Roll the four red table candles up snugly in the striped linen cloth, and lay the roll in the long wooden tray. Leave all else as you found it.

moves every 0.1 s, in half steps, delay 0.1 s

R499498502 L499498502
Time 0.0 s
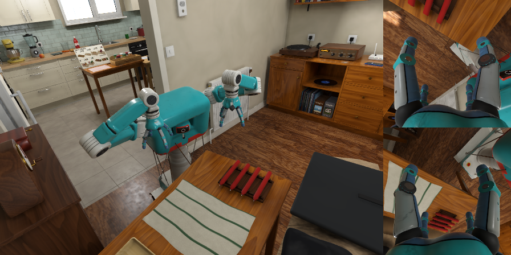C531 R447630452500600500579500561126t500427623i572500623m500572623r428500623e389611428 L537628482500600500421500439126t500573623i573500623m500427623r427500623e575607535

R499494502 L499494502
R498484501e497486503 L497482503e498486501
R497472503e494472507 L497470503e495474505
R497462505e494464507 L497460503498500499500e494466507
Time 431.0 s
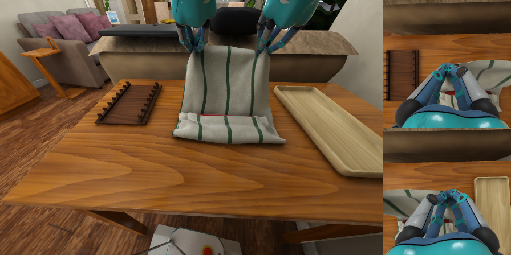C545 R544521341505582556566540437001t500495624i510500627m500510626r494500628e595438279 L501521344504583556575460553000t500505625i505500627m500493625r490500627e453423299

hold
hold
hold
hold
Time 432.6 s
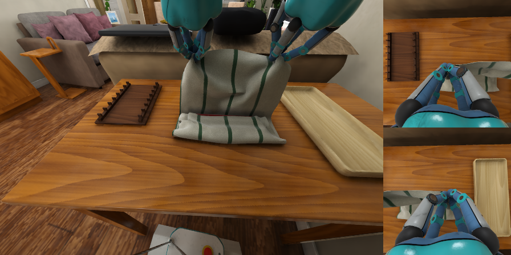C545 R543519319504583555566539436001t500495624i510500627m500510626r494500628e598433275 L500520321504583555575461554000t500505625i505500627m500493625r490500627e455416293

R494526422490500502500e496512508 L494524422490500502500e524508496
R494536430490500500500 L494534432490498502500e526520502
R496544440490500500500 L494544440490500500500e528532508
R498550448490500500500 L496550448490500500500
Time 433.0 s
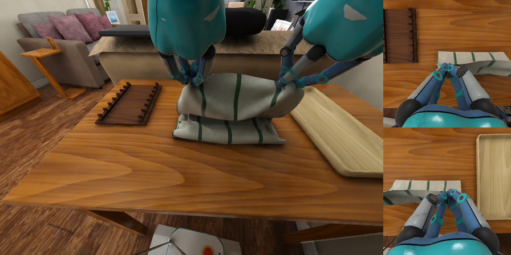C545 R541526302504587550566535434001t500495624i510500627m500510626r494500628e598436277 L499526305503587550575465556000t500505625i505500627m500493625r490500627e461418292

R498552454490500500500 L498552456490500502500
R498550464492500500500 L500550466492500500500e516554524
R498544474 L498546474494500500500e506562530
R498540482498500500500 L498542482e506554524
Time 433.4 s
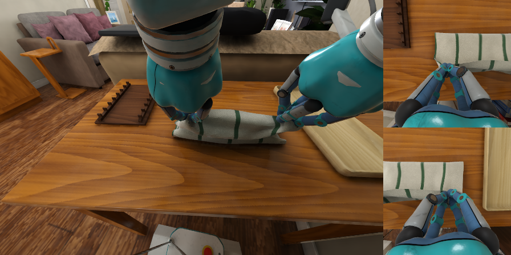C545 R541537292503590544566531432001t500495624i509500627m500510626r494500628e596446281 L498537295503590544575469559000t500505625i505500627m500493625r490500627e466428296

R500538488 L498538490
R500536490 L500534492
R500536494 L500534492
R500536494e490532508 L500536492e506548512
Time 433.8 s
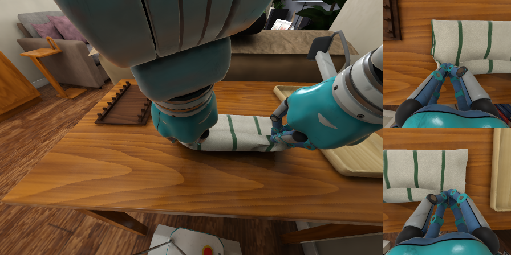C545 R541546289503590543566530431001t500495624i510500627m500510626r494500628e595455283 L498547292503591542575470559000t500505625i505500627m500493625r490500627e468439299

R500532494 L500534492e498554516
R498518496 L500518494e492538514
R500504496 Le494514506
hold
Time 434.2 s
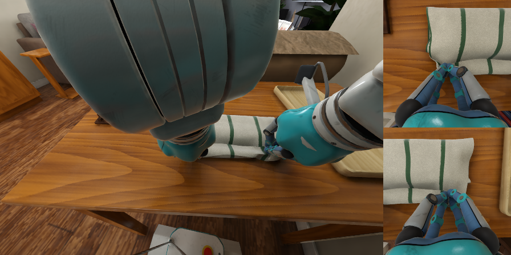C545 R541554289503590543566530431001t500495624i510500627m500510626r494500628e593461284 L498554291503591542575470559000t500505625i505500627m500493625r490500627e468448302

hold
hold
hold
hold
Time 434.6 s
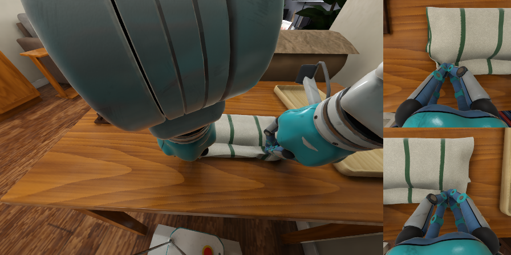C545 R541553288503590543566530431001t500495624i510500627m500510626r494500628e593460284 L498553291503590542575470559000t500505625i505500627m500493625r490500627e468448302

hold
R500496494496500500500 L498498494498500500500
R500496488492500500500 L496496490494500500500
R502496486492500500500 L496494488492500500500
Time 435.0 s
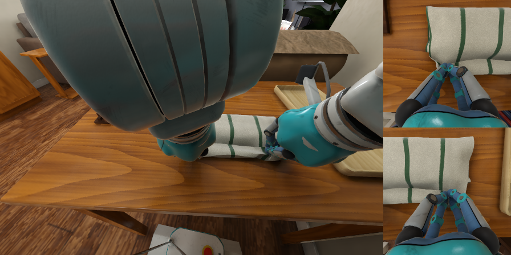C545 R541553288503591542566529431001t500495624i510500627m500510626r494500628e593460284 L498553290503591542575471559000t500505625i505500627m500493625r490500627e468448302

R502496486492500502500 L496496488492500500500
R500496484492500502500 L496496488490500500500
R500496486492500500500 L496496488492500500500i480500489m500518489r522500488
R500494488494500500500t500499498i495500496m500495495r505500497 L496496492494500502500t500496496i491500494m500508493r512500492
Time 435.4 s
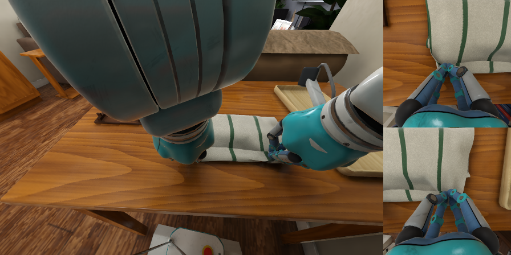C545 R541553285503593536566526429001t500495624i510500627m500510626r494500628e595459284 L497553288503593536575475561000t500505625i505500627m500493625r490500627e465447303

R500494492t500484500i510500497m500510497r488500498 L498496492t500513499i511500498m500489498r493500497
R500494494t500478500i521500497m500520497r476500497 L500494494t500522499i525500496m500477498r480500496
R498494494t500477499i523500497m500522498r474500495 L498494496t500522499i528500499m500475499r477500497
Rt500485499i516500499m500515500r481500497 L500494496t500516499i520500498m500482500r482500499
